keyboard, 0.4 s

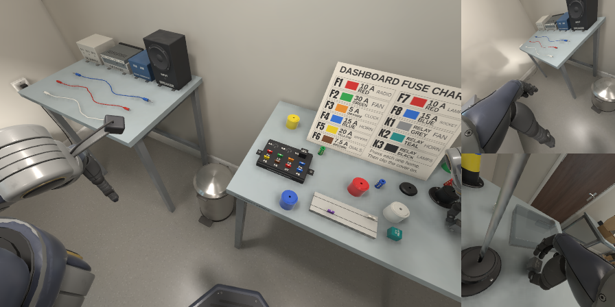R 663 592 219, 4 100 -6, 67 -7 -74, 35, tips 15 22 124, 23 72 125, 6 72 125, -10 40 67, -21 39 60. L -286 392 246, 7 100 7, 71 0 -71, 96, tips 15 12 123, 21 -106 124, 4 -106 125, -13 -107 122, -28 -104 102. Base. Camera 626, 0 77 63, 100 0 0

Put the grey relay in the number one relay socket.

R> x10 thumb 0 6 0 index 0 -7 0 middle 0 -7 0 ring 0 0 -1
